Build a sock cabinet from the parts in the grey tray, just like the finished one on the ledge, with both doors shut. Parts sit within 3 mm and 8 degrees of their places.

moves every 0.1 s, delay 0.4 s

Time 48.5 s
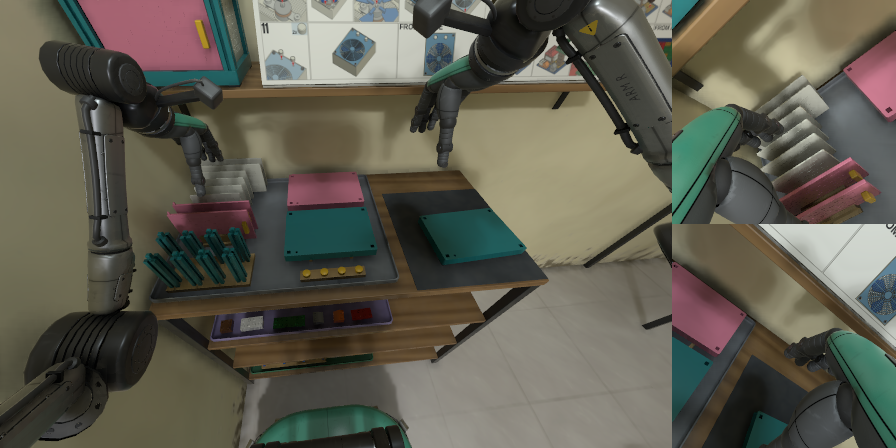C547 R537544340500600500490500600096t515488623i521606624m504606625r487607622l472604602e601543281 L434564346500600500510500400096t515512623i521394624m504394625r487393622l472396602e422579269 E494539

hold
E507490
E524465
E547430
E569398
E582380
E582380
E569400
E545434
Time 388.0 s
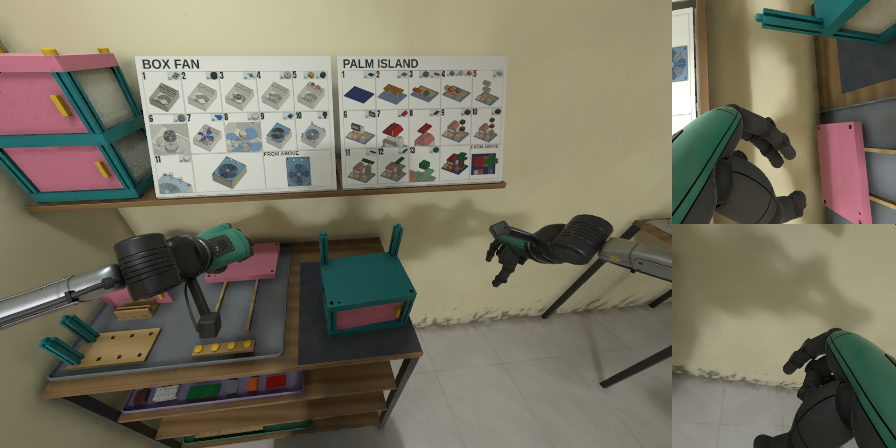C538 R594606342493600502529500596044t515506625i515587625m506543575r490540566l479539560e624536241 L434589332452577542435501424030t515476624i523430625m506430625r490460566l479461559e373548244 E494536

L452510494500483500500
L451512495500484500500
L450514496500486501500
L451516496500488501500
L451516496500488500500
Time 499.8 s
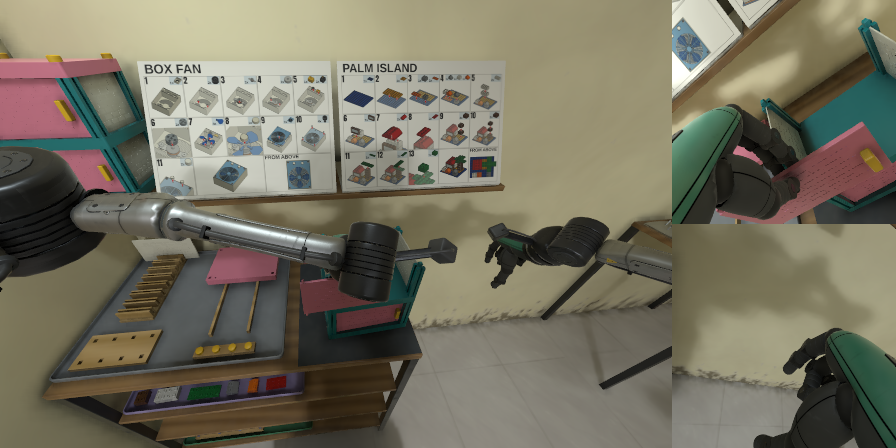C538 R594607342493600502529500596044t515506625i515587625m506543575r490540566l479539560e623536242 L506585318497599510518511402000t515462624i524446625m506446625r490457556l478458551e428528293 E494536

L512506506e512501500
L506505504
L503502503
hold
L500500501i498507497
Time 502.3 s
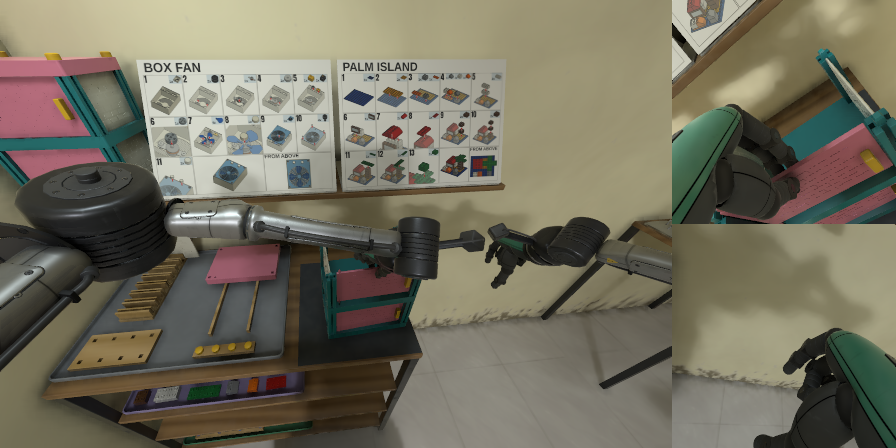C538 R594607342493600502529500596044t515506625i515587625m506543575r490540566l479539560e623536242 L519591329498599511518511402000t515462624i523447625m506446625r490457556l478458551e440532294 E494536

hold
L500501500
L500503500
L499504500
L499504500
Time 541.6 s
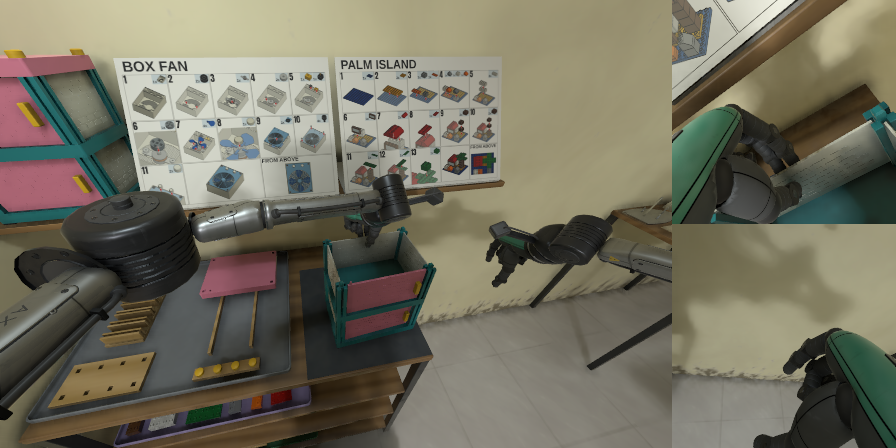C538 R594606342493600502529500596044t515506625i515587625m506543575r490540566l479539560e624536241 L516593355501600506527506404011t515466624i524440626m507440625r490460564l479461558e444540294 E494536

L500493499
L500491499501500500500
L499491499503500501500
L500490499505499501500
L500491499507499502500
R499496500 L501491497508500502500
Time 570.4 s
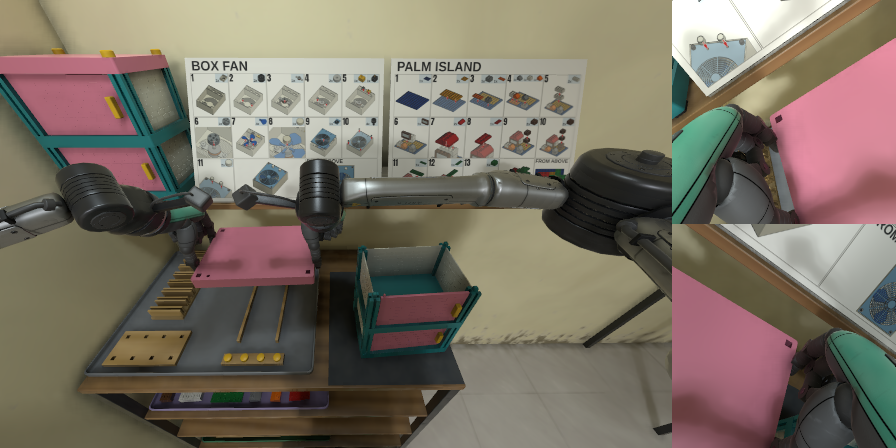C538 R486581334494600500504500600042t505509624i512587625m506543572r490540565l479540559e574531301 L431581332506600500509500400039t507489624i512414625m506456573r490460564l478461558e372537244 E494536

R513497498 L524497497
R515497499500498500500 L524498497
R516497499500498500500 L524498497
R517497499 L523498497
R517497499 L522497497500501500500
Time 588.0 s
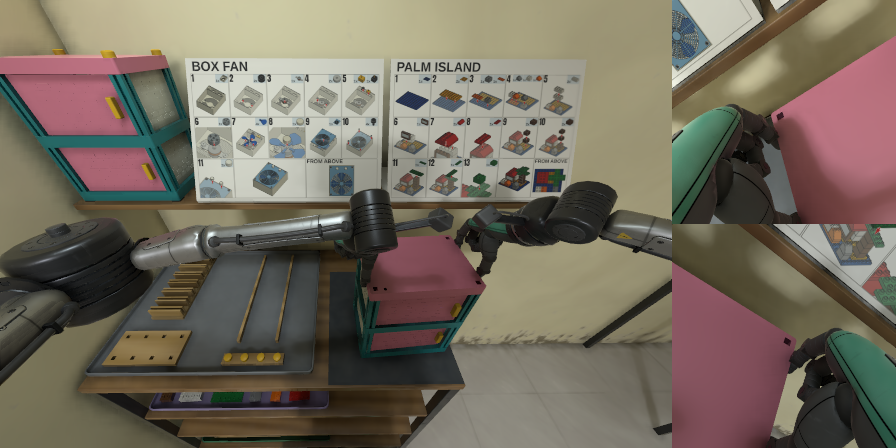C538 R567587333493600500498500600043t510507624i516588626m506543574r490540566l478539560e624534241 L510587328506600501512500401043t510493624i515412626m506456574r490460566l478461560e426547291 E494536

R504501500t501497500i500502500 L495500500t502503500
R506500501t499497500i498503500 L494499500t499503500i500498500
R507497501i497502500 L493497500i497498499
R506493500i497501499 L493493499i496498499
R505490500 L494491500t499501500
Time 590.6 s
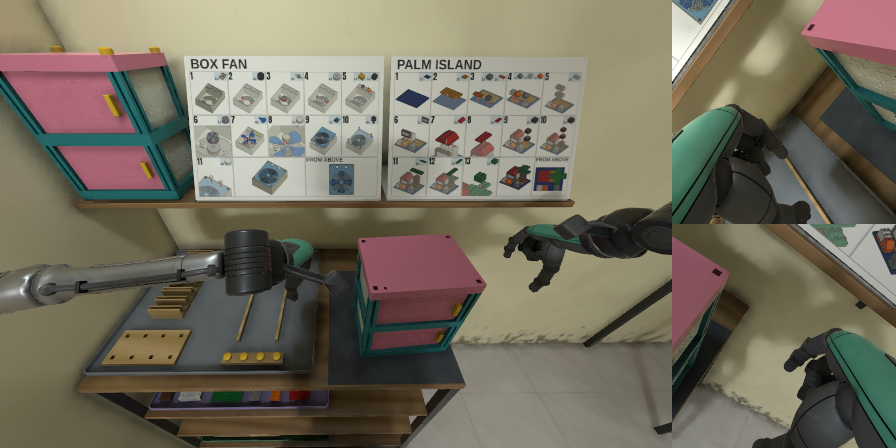C538 R595589325493600500504500600049t515503625i515590625m506543574r490540566l479539560e623531219 L476594321491599513467510406025t515482625i515428625m506456574r491460566l478461560e387546269 E494536

R527513485500507499500e496500484 L471520491505517507500t500498500m500500501
R526513485500507500500e496501485 L471520491505517507500t500494499i500504499m500500499r500500499l500500499
R526512486500507500500e496500488 L472522490505516507500t500499500i500499500m499500500r501500500l500501500
R524512487500506500500 L472524490505516507500t500496499i500503499m500500499r500500499l500500499
R519509490500505500500 L472524491505517508500t500500501i500498501m500500501r500500501l500500501
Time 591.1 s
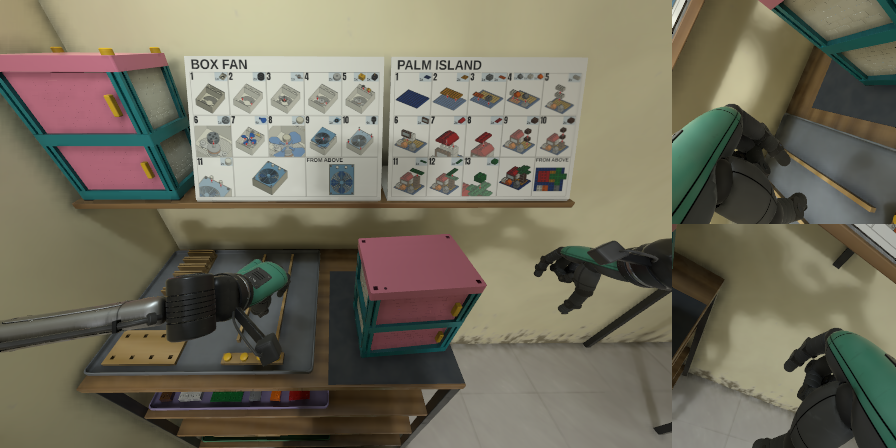C538 R609596317493600501516500599049t515503625i515590625m506543574r490540566l479539560e621530210 L461604317484595527440512421016t515476624i515433625m506456574r490460566l479461560e375544251 E494536

R514506492 L473524492505517508500t500498500i500502500l500499500
R508504495500502500500 L473525492505516507500t501494499i501506499m500500498r500500498l500500499
R504502497 L474526491505516507500t500501500i500499500m500500501r499500500l501500500
L474526490505516507500m500500501l500500501
L477526491504515506500r500500501l500500501
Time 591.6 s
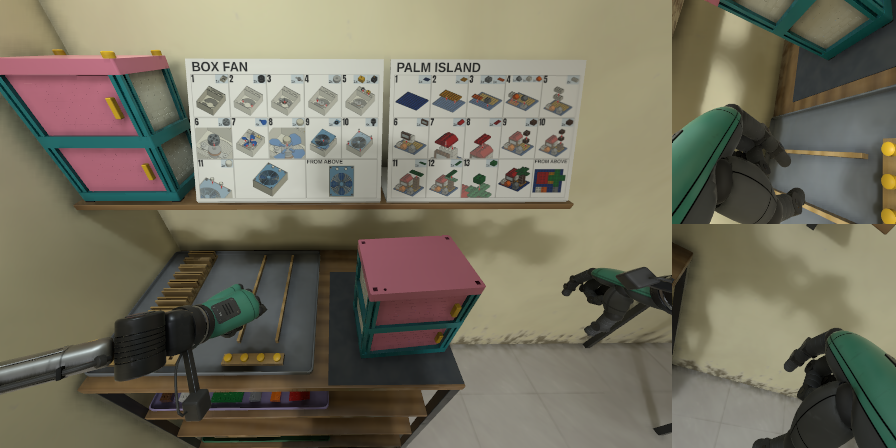C538 R621602311493600502526500596049t515503625i515590625m506543574r490540566l479539560e619530205 L447616313482589541418509444013t515473624i515434625m506457574r490460566l479461559e369543235 E494536

L480526493504512505500
L486525496503508504500
L492524498501505502500
L497521500
L499518500
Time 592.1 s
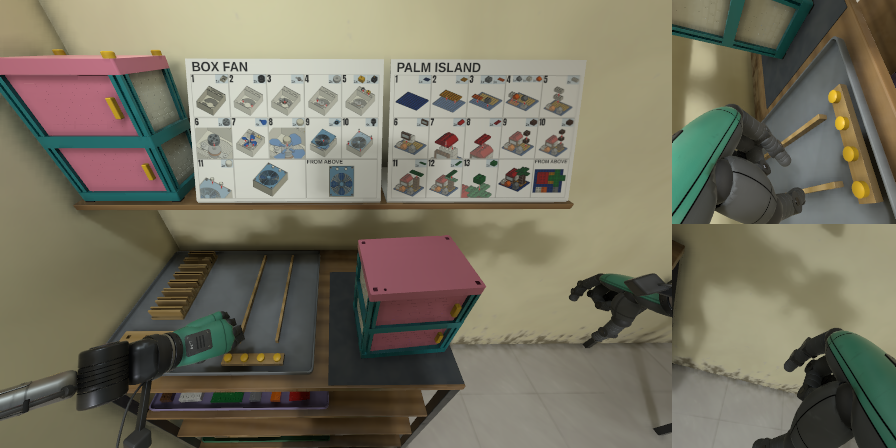C538 R622603310493600502528500596049t515503625i515590625m506543574r490540566l479539560e619530205 L433631308485583554404502471014t515474624i515433625m506456574r490460566l479461560e368542228 E494536

L500513500
L500508500
hold
L500501500
hold
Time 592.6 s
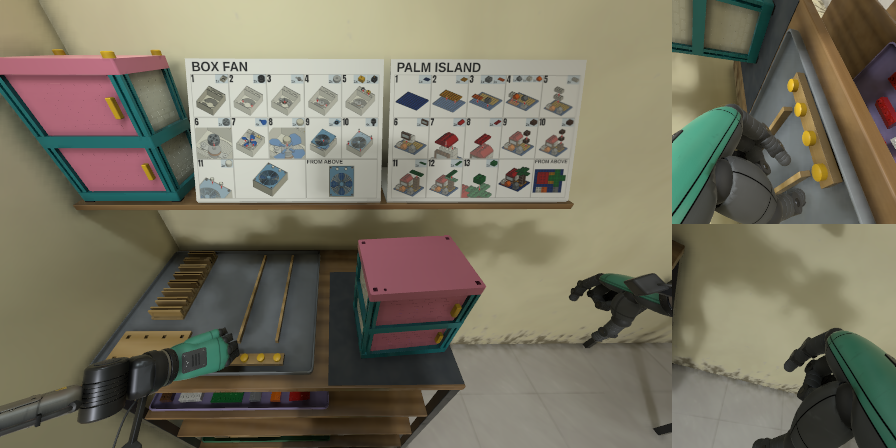C538 R622603310493600502528500596049t515503625i515590625m506543574r490540566l479539560e619530205 L431641308486582556403500476014t515474624i515433625m506456574r490460566l479461560e369547230 E494536

L500500500
hold
L500502499
L500504499500500501500
L500506499
L500506500
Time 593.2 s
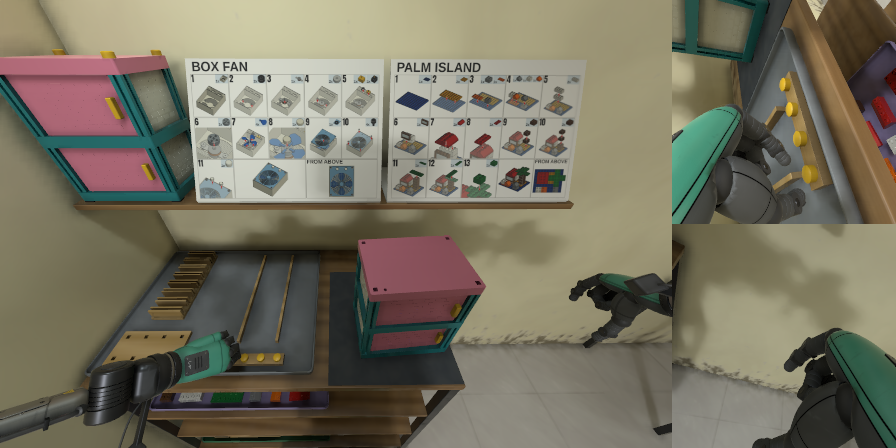C538 R622603310493600502528500596049t515503625i515590625m506543574r490540566l479539560e619530205 L431642308486582556403500476014t515474624i515433625m506456574r490460566l479461560e369548230 E494536

L500506500
L500505500
L500505500
L500505500
hold
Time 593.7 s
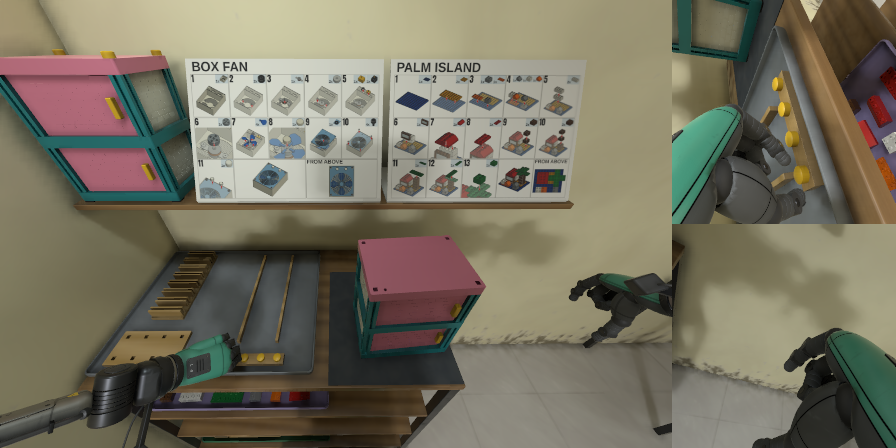C538 R622603310493600502528500596049t515503625i515590625m506543574r490540566l479539560e619530205 L431645308485582556403499476014t515474624i515433625m506456574r490460566l479461560e370550230 E494536

L500501500
L500500500
hold
hold
Li499499501
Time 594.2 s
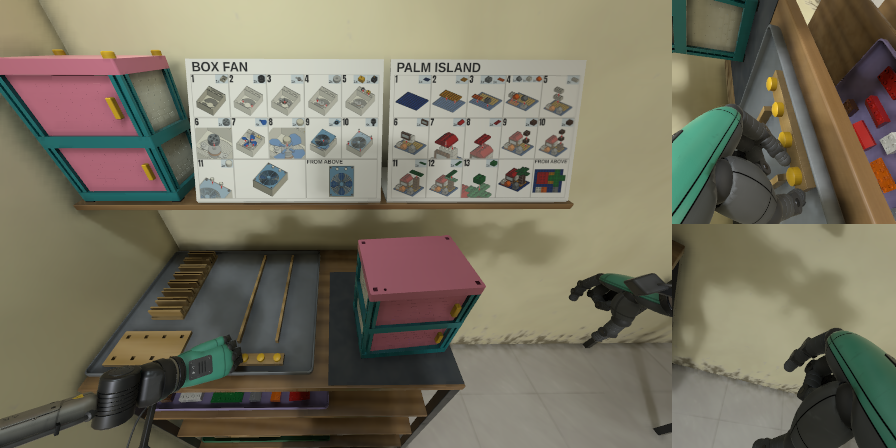C538 R622603310493600502528500596049t515503625i515590625m506543574r490540566l479539560e619530205 L431647308485582556403499476014t515474624i515433625m506456574r490460566l479461560e370551231 E494536

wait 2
L500500500500501498500t500495500i501505500
L499500500501501497500i501507500
L499501500501500497500t500495500i501508499
Lt500496500i501507499
Lt500499500
Lt500497499i501506499m500500499l500500499
Lt501492497i501509497m500500497r500500497l500500497
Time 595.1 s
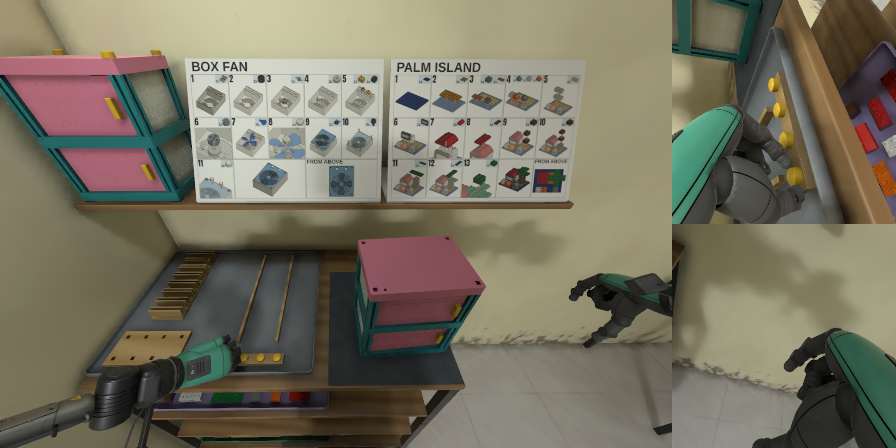C538 R622603310493600502528500596049t515503625i515590625m506543574r490540566l479539560e619530205 L431647308489582557403503476007t515469624i515438626m506457574r490460566l479461560e370552229 E494536

Lt501491497l501500497
Lt501490498i502510497m500500497r500500497
Lt501491498m500500497r500500497l501499498
Lm500500497l501500498
Lm500500497r500500497l500500498
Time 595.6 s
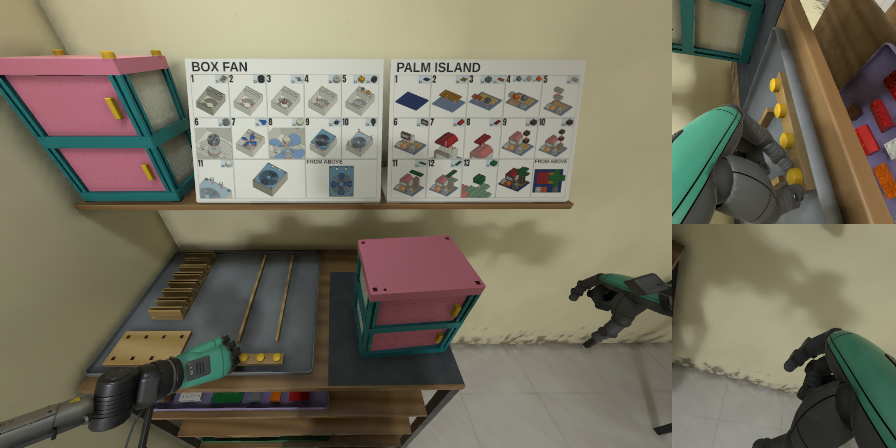C538 R622603310493600502528500596049t515503625i515590625m506543574r490540566l479539560e619530205 L431647308489582557403503476005t515468624i516440626m506456572r490460563l479461557e370552229 E494536

Lm500500497r500500497l500500498
L499500500
L499499500m500500497r500499498l500499498
L500498500
L500497500t500494498i500507498m500499498
L500496500t500496499i500505499r499498500
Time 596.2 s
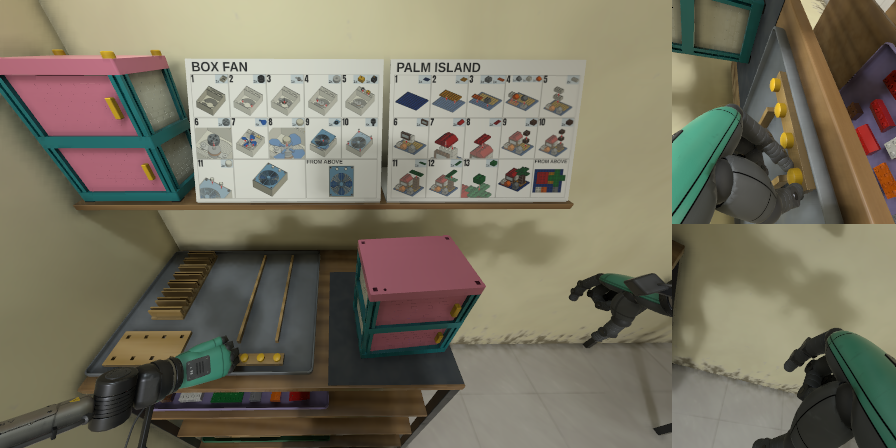C538 R622603310493600502528500596049t515503625i515590625m506543574r490540566l479539560e619530205 L431647308489582557403503476005t515468624i516440626m507456567r490460559l479460554e370552229 E494536

Lm500500502r500499501l500500501
L500498500r500499502l500500502
Lm500501503r500500502
hold
hold
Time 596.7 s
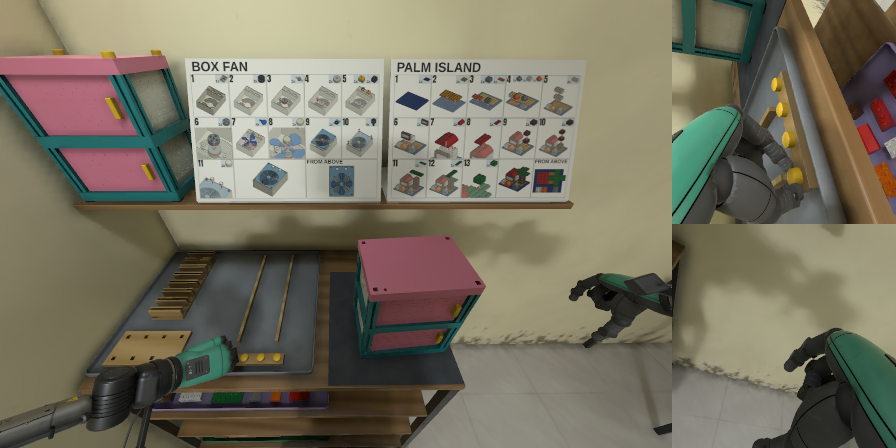C538 R622603310493600502528500596049t515503625i515590625m506543574r490540566l479539560e619530205 L431645308489582557403503476006t515469624i515440626m507455564r490458558l479459552e370551229 E494536

hold
hold
hold
hold
hold
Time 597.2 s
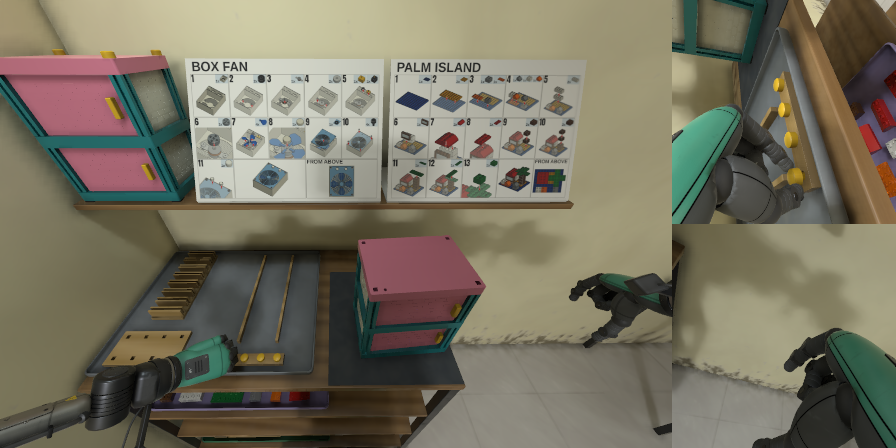C538 R622603310493600502528500596049t515503625i515590625m506543574r490540566l479539560e619530205 L431645308489582557403503476005t515469624i515440626m507456568r490458560l478459554e370551229 E494536

hold
hold
hold
hold
hold
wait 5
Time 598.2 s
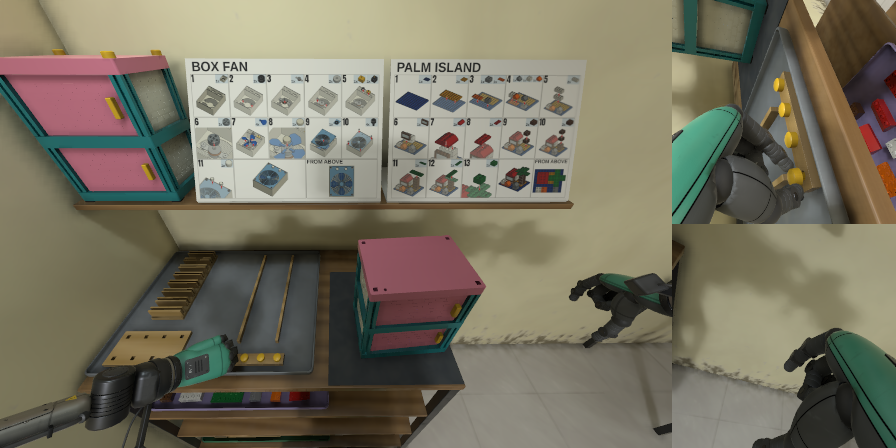C538 R622603310493600502528500596049t515503625i515590625m506543574r490540566l479539560e619530205 L431645308489582557403503476005t515469624i515440626m507456568r490458560l478459554e370551229 E494536

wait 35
L500499500
L500497500
L500495500
L500494500
L500491500
L502489501
L506485503
L511481506
L517476509
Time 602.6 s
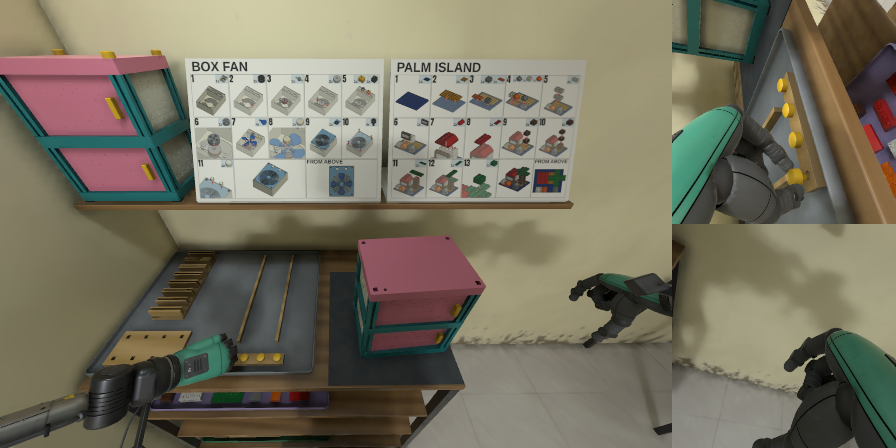C538 R622603310493600502528500596049t515503625i515590625m506543574r490540566l479539560e619530205 L431643308489582557403503476006t515469624i516440626m507456568r490458560l478459554e369549229 E494536

L521473512
L524470513
L525469513
L527468512
L527467511e504490520
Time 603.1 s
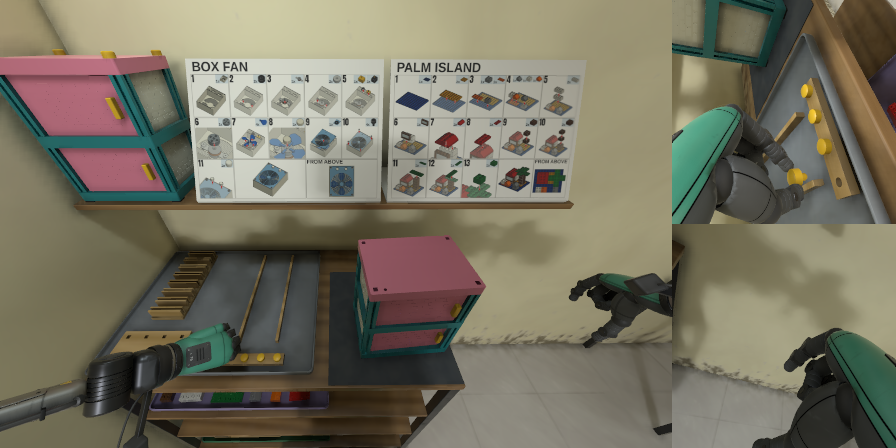C538 R622603310493600502528500596049t515503625i515590625m506543574r490540566l479539560e619530205 L438632312489582557403503476005t515469624i516440626m507456568r490458560l478459554e369544233 E494536

L529466508
L530466506500499500500
L532465504
L533464503500498500500
L534464503
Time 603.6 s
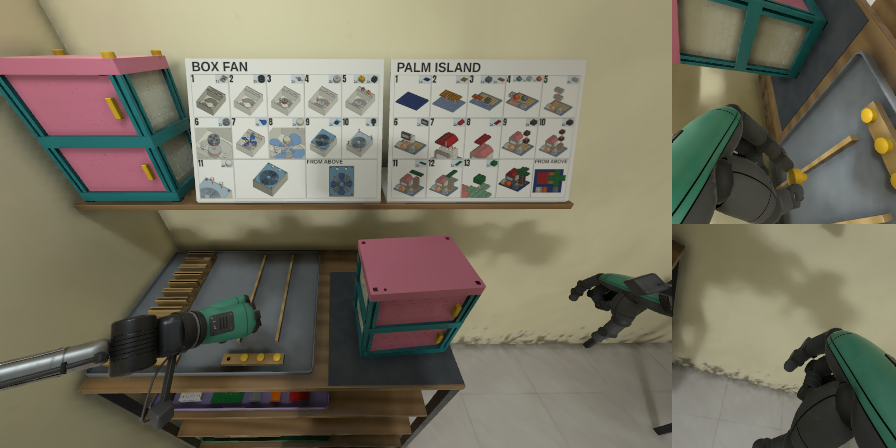C538 R622603310493600502528500596049t515503625i515590625m506543574r490540566l479539560e619530205 L451615317489582557403503476005t515469624i516440626m507456568r490458560l478459554e371540242 E494536

L534465503500498500500
L533465503
L533465502500499500500e520483531
L533465502500499500500
L533466503500498500500
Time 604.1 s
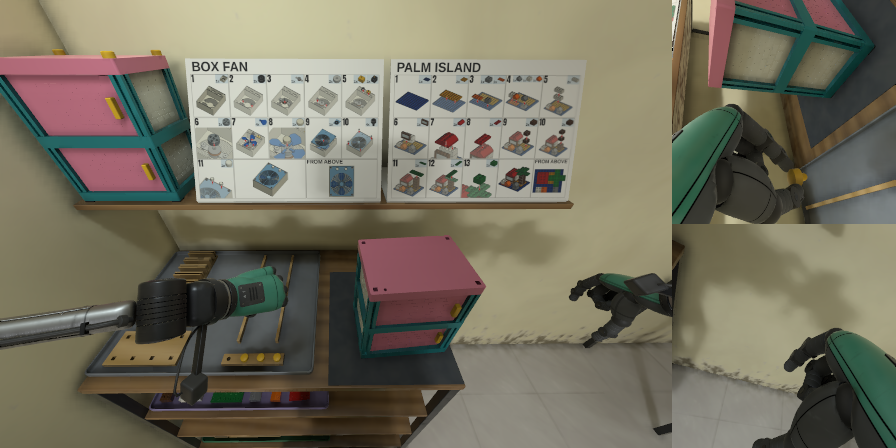C538 R622603310493600502528500596049t515503625i515590625m506543574r490540566l479539560e619530205 L467599319487582556404503474005t515469624i516440626m507456568r490458560l478459554e376536255 E494536

L533469502
L533472500500499500500
L532479497
L532487494500499500500t502495499e529489523
L531494492
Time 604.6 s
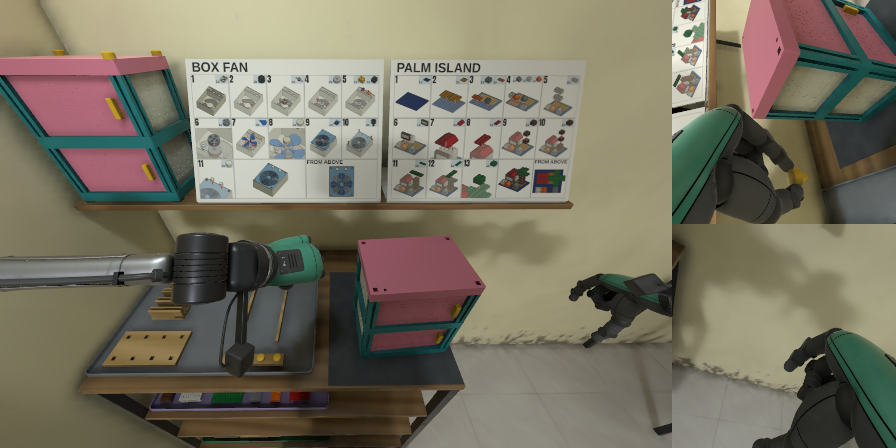C538 R622603310493600502528500596049t515503625i515590625m506543574r490540566l479539560e619530205 L485580320485582555404503471005t515469624i516440626m507456568r490458560l478459554e387527270 E494536

L531498491
L531501490
L531502489
L527503490t499495499
L523505492
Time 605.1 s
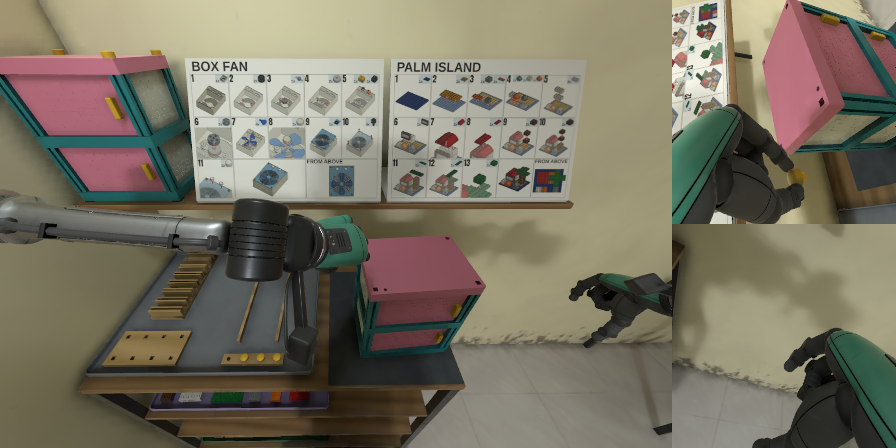C538 R622603310493600502528500596049t515503625i515590625m506543574r490540566l479539560e619530205 L502574317484582555405502469005t517469624i516440626m507456568r490458560l478459554e402523282 E494536

L516507494e518500508
L510507496
L505505498
L502505499
hold
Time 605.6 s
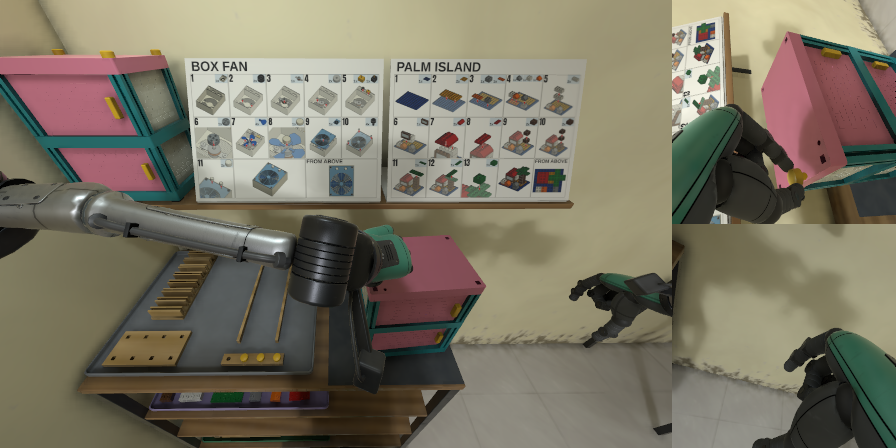C538 R622603310493600502528500596049t515503625i515590625m506543574r490540566l479539560e619530205 L514576313484582555405502469005t516469624i516440626m507456568r490458560l478459554e415523289 E494536

hold
hold
L500500499500500501500
L499501499501500502500
L499503499501500503500
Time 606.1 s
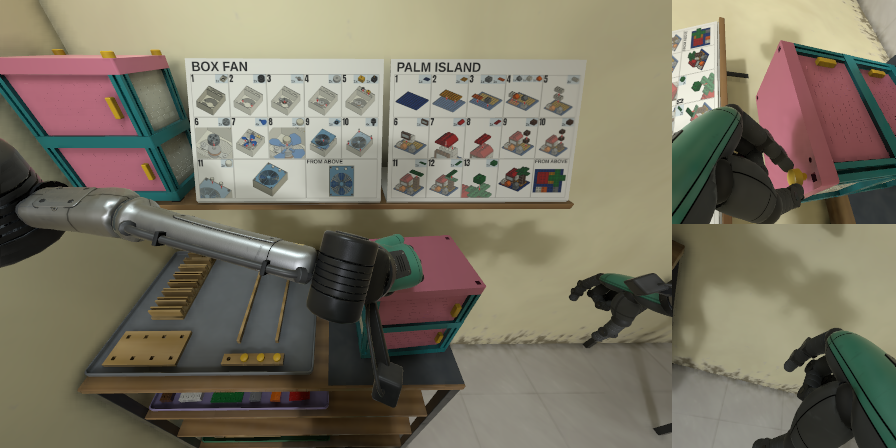C538 R622603310493600502528500596049t515503625i515590625m506543574r490540566l479539560e619530205 L516578312484582555405502470005t516469625i516440626m507456568r490458560l478459554e417524289 E494536

L500503499
L500503499
L499503500
L499502500
L500501500
hold
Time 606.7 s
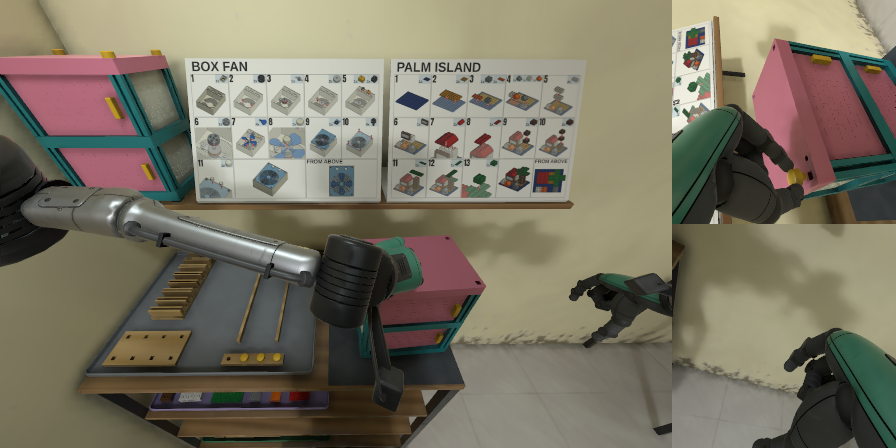C538 R622603310493600502528500596049t515503625i515590625m506543574r490540566l479539560e619530205 L516579311482581556405500470005t516469625i516440626m507456568r490458560l478459554e418524290 E494536

hold
hold
hold
L500500501
L500501501
L500502500
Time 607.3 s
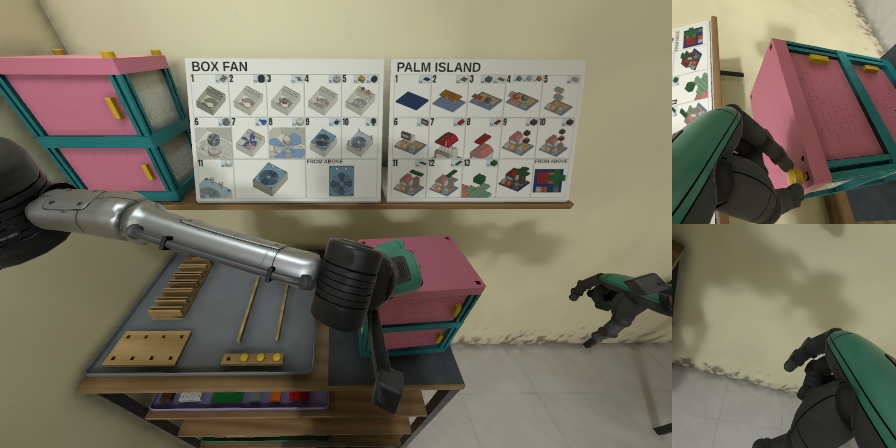C538 R622603310493600502528500596049t515503625i515590625m506543574r490540566l479539560e619530205 L516580311482581556405500470005t516469625i516440626m507456568r490458560l478459554e418524290 E494536

L500502499
L500502499
L500503500
L500503500
L500503500
L500503500
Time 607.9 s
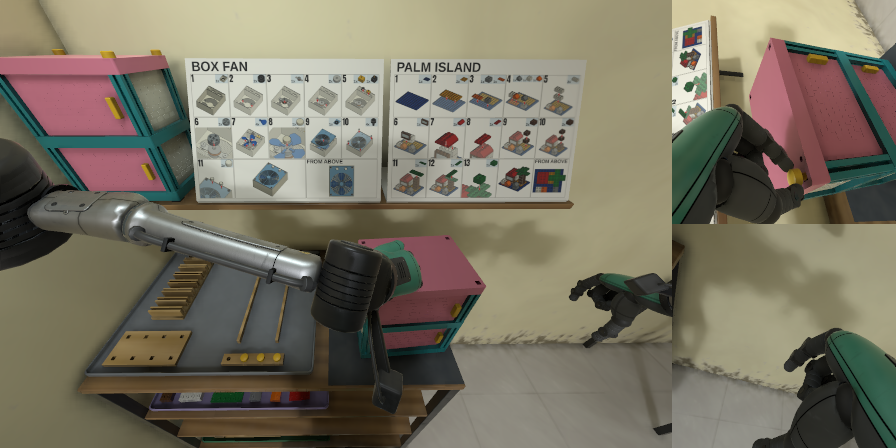C538 R622603310493600502528500596049t515503625i515590625m506543574r490540566l479539560e619530205 L516581311482581556405500470005t515469625i516440626m507456568r490458560l478459554e418525290 E494536

hold
L500502500
L500500500
hold
hold
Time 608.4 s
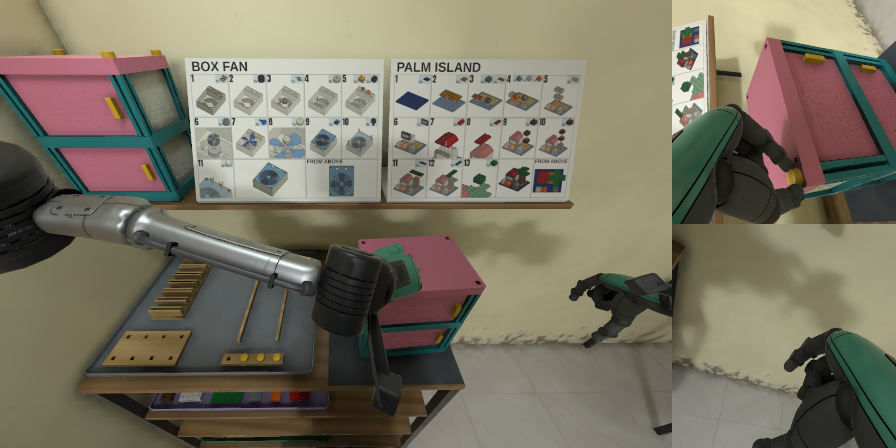C538 R622603310493600502528500596049t515503625i515590625m506543574r490540566l479539560e619530205 L516582311482581556405500470005t515469624i516440626m507456568r490458560l478459554e418526290 E494536

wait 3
L500499501
L500498501
hold
L500498500
hold
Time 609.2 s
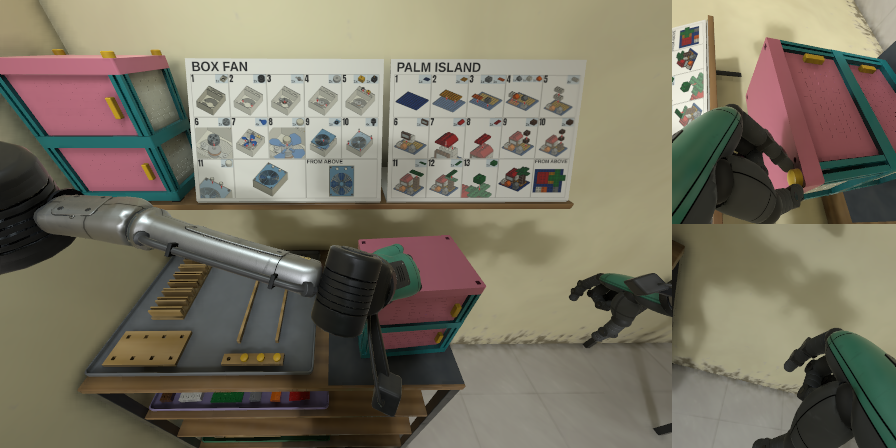C538 R622603310493600502528500596049t515503625i515590625m506543574r490540566l479539560e619530205 L516582311482581556405500470005t515469625i516440626m507456568r490458560l478459554e418526290 E494536

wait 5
L500501500
L500502500
L500502500
L500502500
L500502499
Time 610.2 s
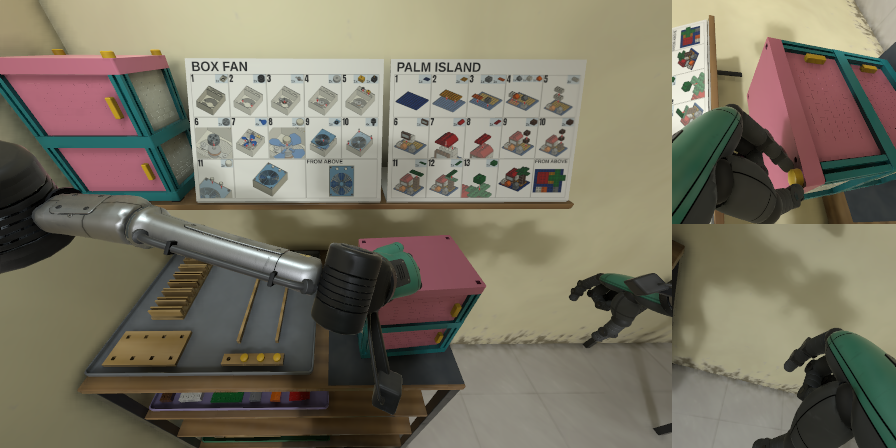C538 R622603310493600502528500596049t515503625i515590625m506543574r490540566l479539560e619530205 L516582312482581556405500470005t515469625i516440626m507456568r490458560l478459554e418526290 E494536

L500503500
Lt501494498i501505498
L499504500t500496499
L499504500i501504499
L499505500t500495499i501505499m500500499
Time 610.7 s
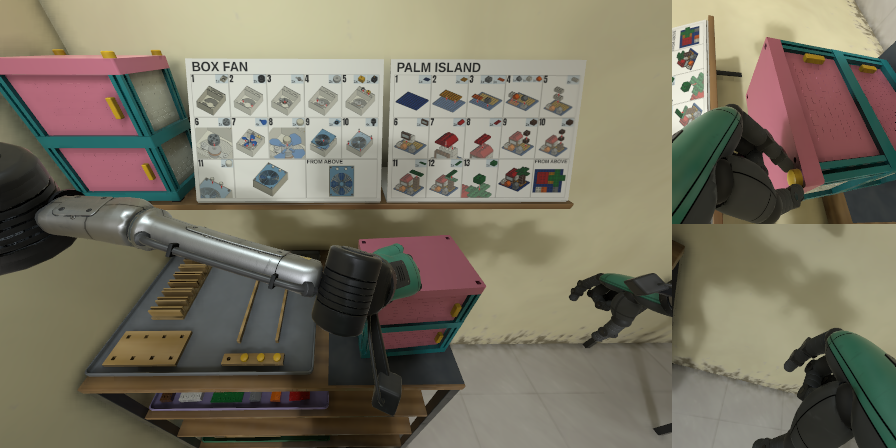C538 R622603310493600502528500596049t515503625i515590625m506543574r490540566l479539560e619530205 L516583312482581556405500470004t515468624i516442626m507456568r490458560l478459554e419526290 E494536

L500500500i501506498r500500499l500500499
Lm500499498r500500498
Lt500494498i501506498
Ll500500499
hold
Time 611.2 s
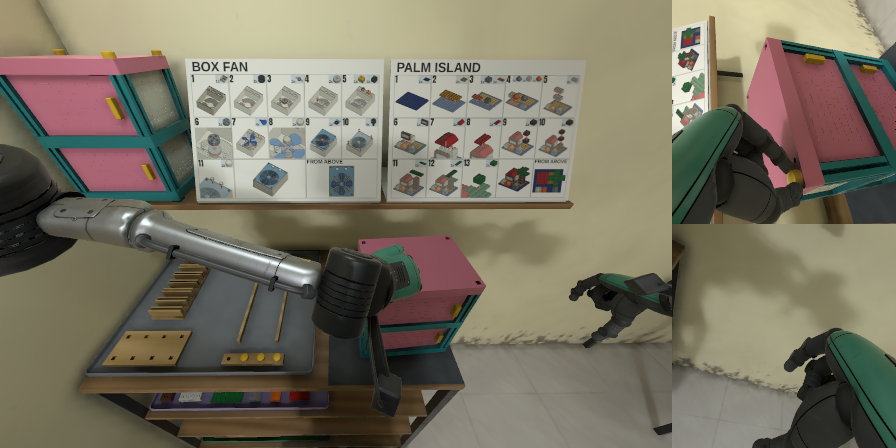C538 R622603310493600502528500596049t515503625i515590625m506543574r490540566l479539560e619530205 L516583312482581556405500470002t515467624i516443625m507456567r490458560l478459554e419526290 E494536

hold
Lt500497499i500503499
L499500500t500501500i500501500
Lt500501500i500499500
Lt500502500i500498500
Lt500502500i500498500
Lt500503500i499497500
Lt500505500i499491500m500501503r500501503l500501503
Li499490500m500501505r500501505l500501505
Li499490500m500502504r500501506
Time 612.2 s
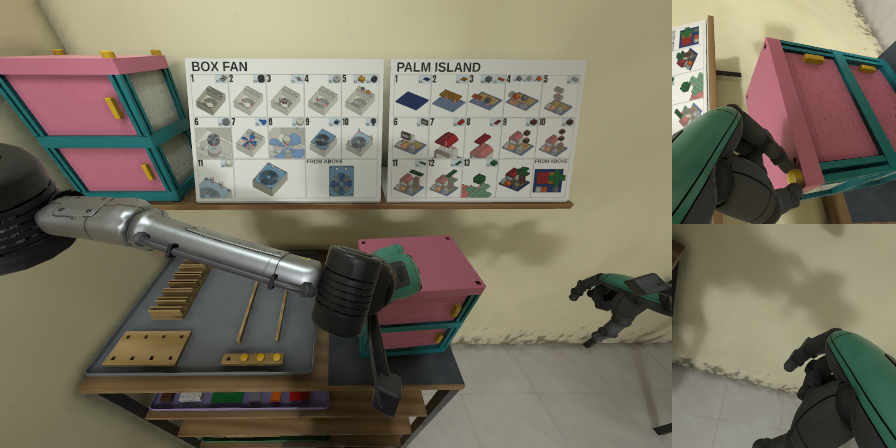C538 R622603310493600502528500596049t515503625i515590625m506543574r490540566l479539560e619530205 L516583311482581556405500470005t515469624i516442625m507455566r490458558l478459553e418526290 E494536

Li500497500m500501504l500501504
L500499500t500500501i500501501m500500502r500500503
Lm500499503
Li500502500
hold
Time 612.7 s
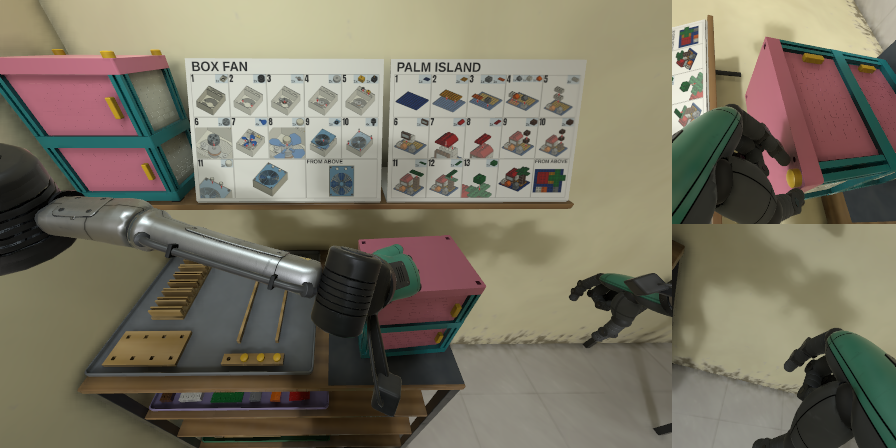C538 R622603310493600502528500596049t515503625i515590625m506543574r490540566l479539560e619530205 L516583311482581556405500470014t515474624i515431625m507457570r490460564l478460557e418526290 E494536

hold
L500498500
L500496500
L500493500
L499491500
L497489501m499500501
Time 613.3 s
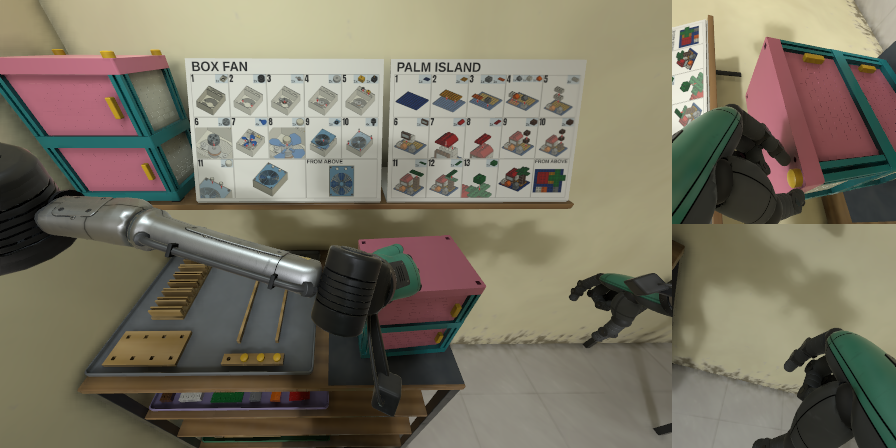C538 R622603310493600502528500596049t515503625i515590625m506543574r490540566l479539560e619530205 L516582311482581556405500470014t515473625i515433625m507457574r490460566l478461559e418526290 E494536

L494487503
L486486506500501500500
L476488509
L464492512500502499500
L456496514500503498500e451500472
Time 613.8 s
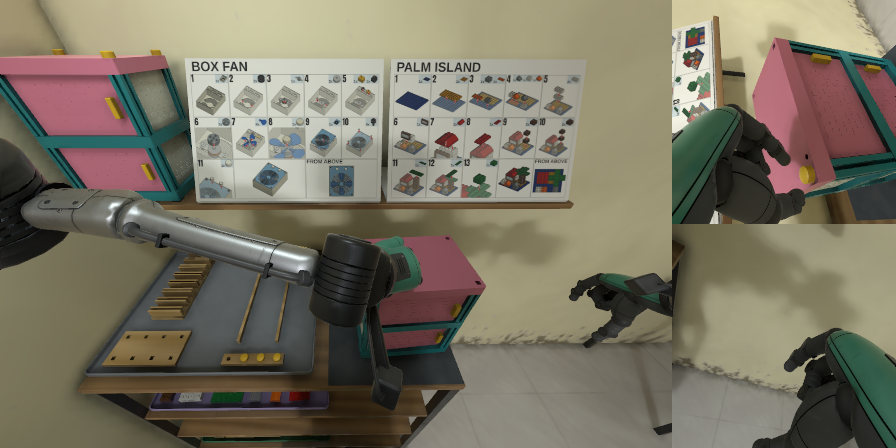C538 R622603310493600502528500596049t515503625i515590625m506543574r490540566l479539560e619530205 L515578312482581556405500470014t515474625i515433625m506457574r490460566l478461559e417524289 E494536

L452503513499504498500
L453510511499503499500
L458521507
L462529502500501500500
L465535499
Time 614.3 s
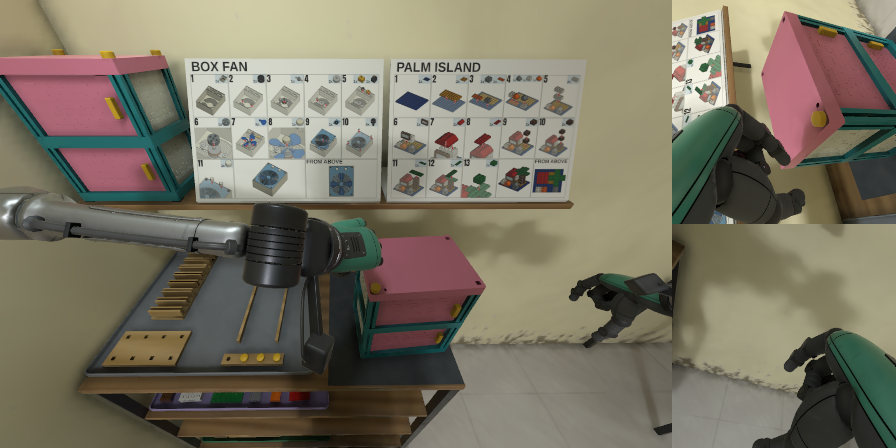C538 R622603310493600502528500596049t515503625i515590625m506543574r490540566l479539560e619530205 L497575318486581557403502474014t515474625i515433625m506457574r490460566l478461559e396523278 E494536

L465538497
L465540497
L465540497e483514471
L466540497e486511473
L466540497
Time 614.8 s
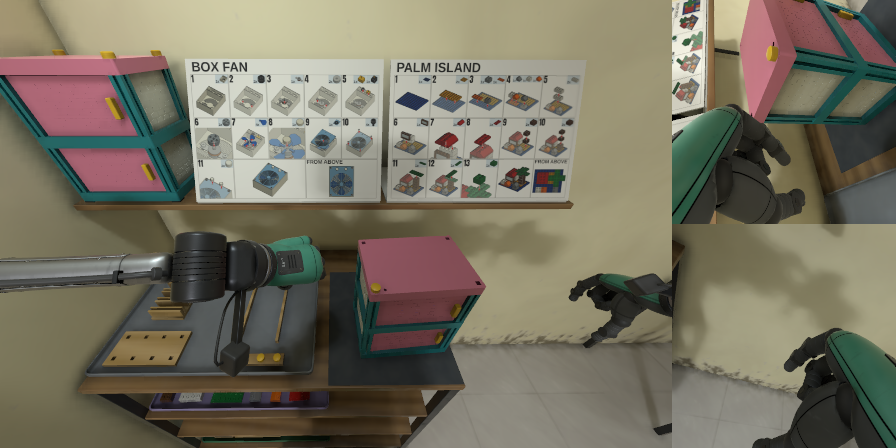C538 R622603310493600502528500596049t515503625i515590625m506543574r490540566l479539560e619530205 L475592319488582557403502476014t515474625i515433625m506457574r490460566l478461559e380533262 E494536

L467540496
L467539495
L469537491
L471536487
L474534483
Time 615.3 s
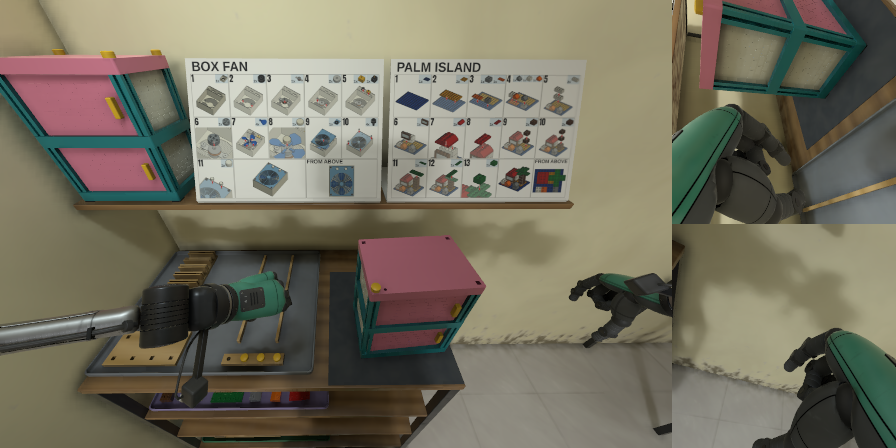C538 R622603310493600502528500596049t515503625i515590625m506543574r490540566l479539560e619530205 L459610318488582556403502476014t515474625i515433625m506457574r490460566l478461559e373540248 E494536

L475533482
L479531485
L485529489
L492525494
L497521498
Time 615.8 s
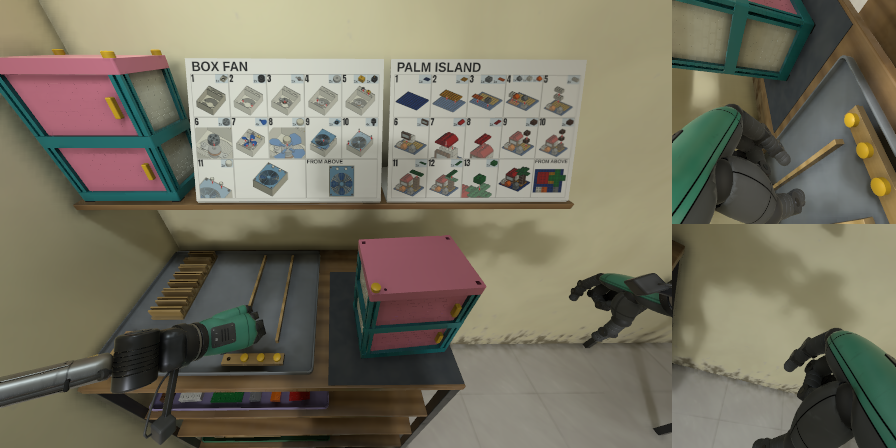C538 R622603310493600502528500596049t515503625i515590625m506543574r490540566l479539560e619530205 L443630310488582556403502476014t515474625i515433625m506457574r490460566l478461559e370544236 E494536

L500515500
L501509500
hold
hold
L500500500
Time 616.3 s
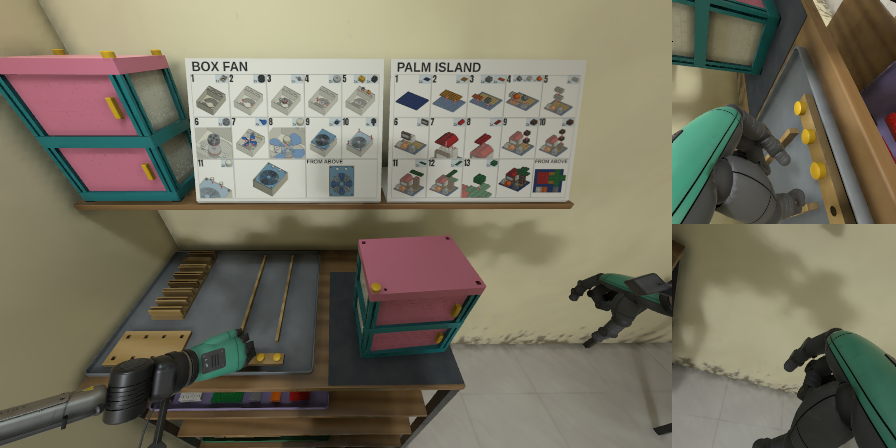C538 R622603310493600502528500596049t515503625i515590625m506543574r490540566l479539560e619530205 L440641308488582556403502476014t515474625i515433625m506457574r490460566l478461559e371550234 E494536

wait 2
L501502500
L502504500
L502506500500500499500
L501505500
L500505499
